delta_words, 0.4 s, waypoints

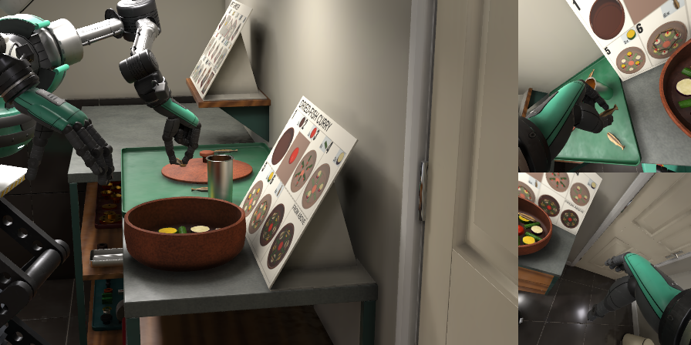R -288 334 1197, 1 100 0, 100 -1 -9, 96, tips 15 -12 123, 21 106 124, 4 106 125, -13 107 122, -28 104 102. L -173 446 1722, -13 99 4, -90 -10 -43, 5, tips 16 -33 124, 16 -60 126, 7 -45 63, -10 -43 56, -22 -42 51. Base. Camera 582, 0 27 96, 100 0 0

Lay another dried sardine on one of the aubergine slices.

R right 0 tipaway 0t500500500i500500500r500500500 L left 13 down 19 near 159 tipnear 1 cw 11 tipleft 1 close 5t501490497i502510497m500501500r500500500l501500500 B500500500
